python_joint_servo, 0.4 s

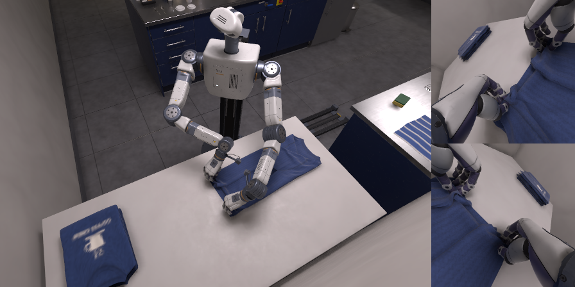R joints 70 5 -93 81 36 -95 108, 572 32 24, -1 0 -100, 87 -50 0, 2, tips 16 43 121, 21 59 124, 4 60 124, -12 58 122, -28 60 110. L joints 59 15 -38 40 72 -71 -62, 707 154 24, 0 0 -100, -39 92 0, 1, tips 16 -41 122, 21 -57 125, 4 -58 124, -13 -54 122, -28 -56 109. Torso joints 687. Base. Camera 1158 184 1183, -57 -14 -81, -24 97 0
right.servo_j([1.214, 0.085, -1.618, 1.411, 0.622, -1.652, 1.893])
right.gripper.move(0.002)
right.move_thumb(0.016, 0.043, 0.121)
right.move_index(0.021, 0.059, 0.124)
right.move_middle(0.004, 0.060, 0.124)
right.move_ring(-0.012, 0.058, 0.122)
right.move_little(-0.028, 0.060, 0.110)
left.servo_j([1.036, 0.267, -0.665, 0.703, 1.251, -1.239, -1.076])
left.gripper.move(0.001)
left.move_thumb(0.016, -0.041, 0.122)
left.move_index(0.021, -0.057, 0.125)
left.move_middle(0.004, -0.058, 0.124)
left.move_ring(-0.013, -0.054, 0.122)
left.move_little(-0.028, -0.056, 0.109)
torso.move(0.687)
base.move(0.000, 0.000, 0.000)

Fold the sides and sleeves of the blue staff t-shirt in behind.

right.servo_j([1.244, 0.096, -1.584, 1.455, 0.645, -1.702, 1.880])
right.gripper.move(0.000)
right.move_thumb(0.016, 0.049, 0.119)
right.move_index(0.020, 0.055, 0.123)
right.move_middle(0.004, 0.058, 0.124)
right.move_little(-0.028, 0.059, 0.110)
left.servo_j([1.058, 0.287, -0.664, 0.752, 1.243, -1.283, -1.029])
left.gripper.move(0.000)
left.move_thumb(0.017, -0.051, 0.119)
left.move_index(0.021, -0.050, 0.122)
left.move_middle(0.004, -0.056, 0.123)
left.move_ring(-0.013, -0.053, 0.122)
